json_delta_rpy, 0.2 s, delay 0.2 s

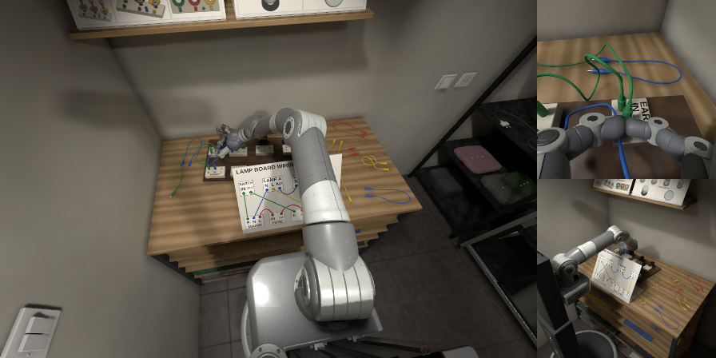R 801 284 65, 20 80 -57, 97 -24 0, 0, tips 0 -12 157, 30 117 164, 0 7 159, -30 117 164. Base. Head -9 55. Camera 11 145 876, 56 -9 -82, -16 -99 0

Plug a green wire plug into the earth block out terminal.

{"arm": {"position": {"x": 0.0, "y": 0.5, "z": 6.0}, "grip": 0.03, "thumb": {"thumb_x": 0.0, "thumb_y": -7.2, "thumb_z": 1.0}, "index": {"index_x": 0.0, "index_y": 6.1, "index_z": -5.2}, "middle": {"middle_x": 0.0, "middle_y": 9.1, "middle_z": 2.1}, "ring": {"ring_x": 0.0, "ring_y": 6.1, "ring_z": -5.2}}}
